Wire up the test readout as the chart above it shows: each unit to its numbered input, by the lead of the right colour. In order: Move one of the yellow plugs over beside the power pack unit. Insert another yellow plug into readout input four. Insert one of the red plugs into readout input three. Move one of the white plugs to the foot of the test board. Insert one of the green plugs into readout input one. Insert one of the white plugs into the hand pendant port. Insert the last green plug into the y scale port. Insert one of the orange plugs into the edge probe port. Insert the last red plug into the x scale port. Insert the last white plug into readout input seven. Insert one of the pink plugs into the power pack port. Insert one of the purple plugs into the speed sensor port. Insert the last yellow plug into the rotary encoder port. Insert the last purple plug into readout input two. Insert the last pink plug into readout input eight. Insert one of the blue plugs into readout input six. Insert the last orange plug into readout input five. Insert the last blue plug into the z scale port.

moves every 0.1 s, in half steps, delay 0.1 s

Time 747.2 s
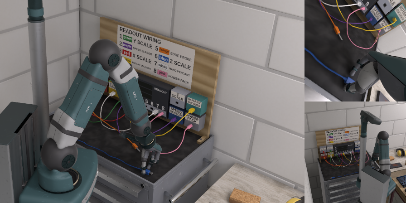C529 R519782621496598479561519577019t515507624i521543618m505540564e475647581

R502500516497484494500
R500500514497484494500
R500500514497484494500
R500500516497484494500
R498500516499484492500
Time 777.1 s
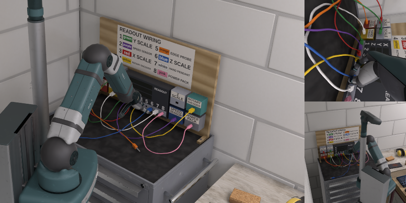C529 R513765707566571524464501593000t514530625i521543618m505540564e467663611

R505498509t505510498i499501499
R505498509t505513497i499498498
R507498509t505515496i499496497
R509498511t505516496i499493497
R509498511
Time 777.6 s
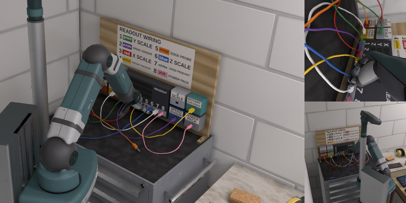C529 R512766708566571524464502593000t514530625i519545618m505540564e467663611

Rt501504499i500495498
Rt503508498
Rt504512497
R509498507t506517496
Rt507520495
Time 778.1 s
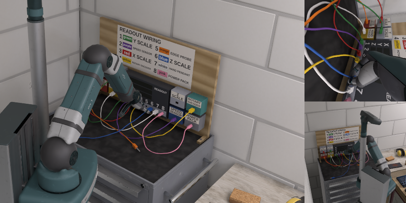C529 R513765708566571524464501593000t514529625i519544617m505540564e467664612

Rt507520494i500498499
hold
R509498507
R511498507
R513498510
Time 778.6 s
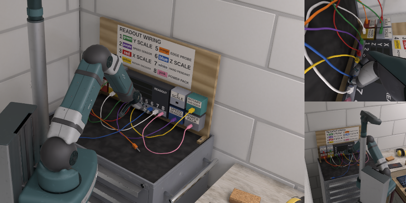C529 R513766709566571524464501593000t514530625i519544618m505540564e467664612

hold
R513498510
R513498510
hold
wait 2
R513498510
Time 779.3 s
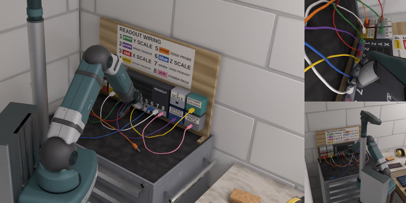C529 R513766709566571524464502593000t514529625i519544617m505540564e467664612

R513500512
R515500512
hold
Rt502510498
Rt502515497
Rt502514498i500499500
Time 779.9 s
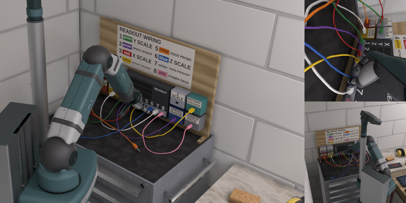C529 R513766709566571524464502593000t514527625i519543617m505540564e468664612

hold
Rt504517497
R513498512t505520495
hold
R511498509
R507498507
R505498505
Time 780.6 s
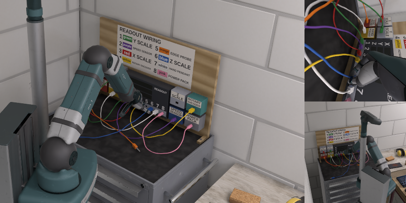C529 R513766709566571524464501593000t513528626i519543617m505540564e468664612

R503498504
R502498502
R500498500
R498498498
R497498496t503508497i500498499
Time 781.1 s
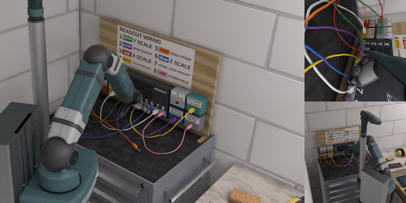C529 R513766709566571524464501593000t513531625i519546618m505540564e467663612

R497498494t505509497
R495498491t506510496i500498499
Rt507512496
Rt508514496i500498499
Rt507514497
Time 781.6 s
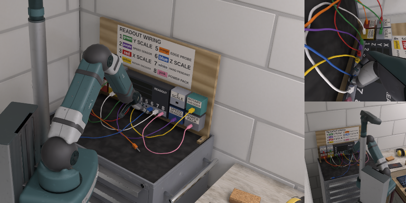C529 R512766708566571525464501593000t516533624i518549620m505540564e467663611

hold
Rt499492500i499503502
Ri500502502
Rt500493499
Rt499491499i500501501
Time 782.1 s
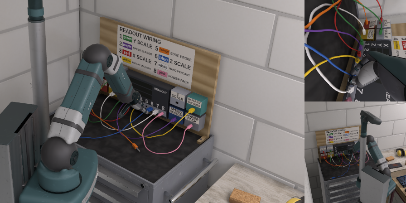C529 R512765708566571525464501593004t516527624i517551622m505540564e467663611

Rt500495500
Rt500497500i500500499
Ri500499499
Rt500501500
Ri502499501
Rt500500501
hold
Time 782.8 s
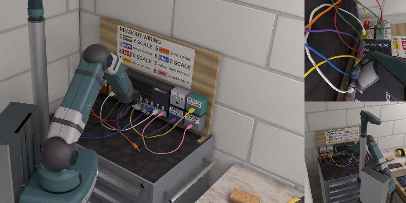C529 R512765707566571525464501593007t515523624i519551622m505540564e467663611

Ri501499500
hold
Rt500508500i501495497
Rt500512500
Ri500496497
Ri500497498
